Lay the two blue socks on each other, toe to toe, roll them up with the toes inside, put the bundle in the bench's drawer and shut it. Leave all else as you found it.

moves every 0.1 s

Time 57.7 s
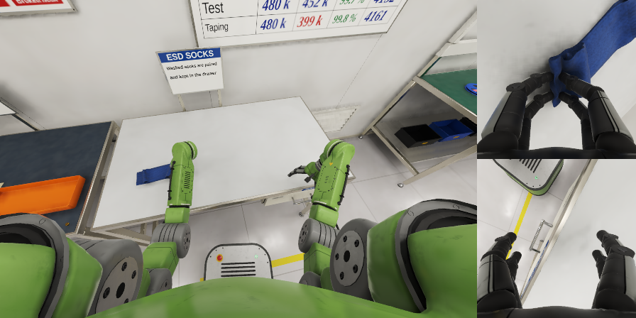C557 R580675330483598497436491577126t518429647i518571647m482571647r482429647e559624262 L426682351462591518418458539006t518510648i518487648m482489647r482511647e452634263

L501501499t500492499i500507499m500506500r500494500
L500499499500500499500t500497498i500508498m500506499r500493499
L496489499498497493500i500504499m500507499r500492499
L492477500495493488500t500498498m500508498r500496498
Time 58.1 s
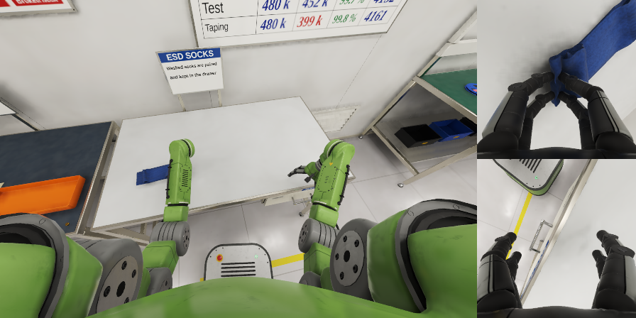C557 R580675330483598497436491577126t518429647i518571647m482571647r482429647e559624262 L425679351467593516415463538005t518509647i518488648m482491648r482510649e451633264

L490471501494492485500i500505498m500504498r500495498
L489470501494491484500t500492497i500512495m500511494r500488494
L487476501495489485500t500487494i500520491m500518490r500480490
L485483501497488486500t500484492i500524488m500523488r500475487
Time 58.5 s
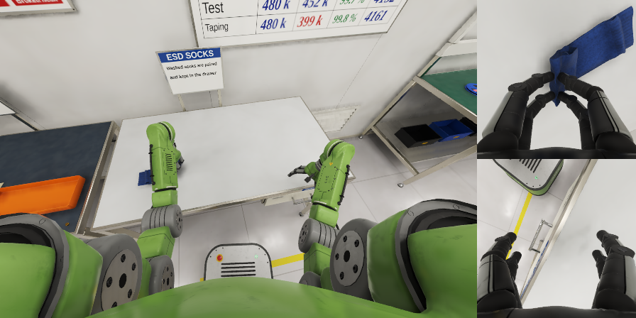C557 R580675330483598497436491577126t518429647i518571647m482571647r482429647e559624262 L421669351486599505405486526003t518508647i518489648m482491648r482509647e446626274

L483491500498487487500r500476488
L482495501499486488500
L482497501499485489500
L482497501499485489500
